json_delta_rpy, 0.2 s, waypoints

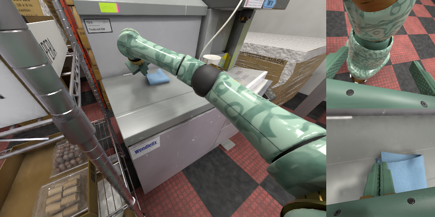R 821 -253 895, 53 -40 -75, -6 -90 44, 2. L 153 354 874, -38 -75 -53, -91 40 9, 110. Camera 271 -43 1123, 67 -39 -63, -51 -86 0

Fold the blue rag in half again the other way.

{"right": {"position": {"x": 12.4, "y": -14.4, "z": 0.0}, "rotation": {"roll": 2.9, "pitch": -0.3, "yaw": -5.8}, "grip": 0.03}, "left": {"position": {"x": 0.1, "y": 0.6, "z": 0.3}, "rotation": {"roll": 0.2, "pitch": -0.3, "yaw": -0.1}}}
